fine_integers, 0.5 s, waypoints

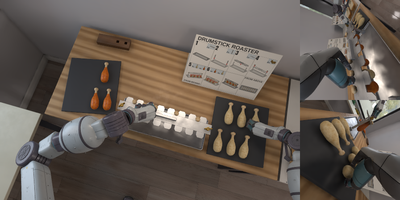R 776 -473 36, 50 2 -87, -3 100 0, 23, tips 21 27 153, 22 86 155, 9 55 92. L 672 112 180, 56 21 -80, -34 94 1, 14, tips 22 -34 153, 23 -82 155, 9 -55 80. Base. Camera 418 12 1216, 27 8 -96, 28 -96 0
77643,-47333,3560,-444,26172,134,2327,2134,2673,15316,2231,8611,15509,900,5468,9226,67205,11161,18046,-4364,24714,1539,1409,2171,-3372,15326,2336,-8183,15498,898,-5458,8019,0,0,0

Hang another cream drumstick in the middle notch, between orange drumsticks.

77643,-47333,5360,-451,26247,97,648,2252,4039,15117,2489,7254,15281,905,5401,8432,67089,8001,24046,-4356,24727,1561,1939,2162,-2985,15318,2210,-8594,15497,898,-5438,9207,-4,-45,2
